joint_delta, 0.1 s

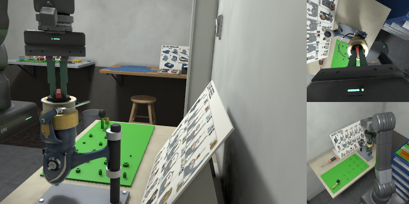R joints 26 32 83 0 65 37, 475 -271 253, 0 0 -100, -89 -45 0, 9. Torso joints 471. Base. Camera 747 -768 373, -13 96 -25, 99 15 5

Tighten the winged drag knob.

R502501500500500605497 B500500500
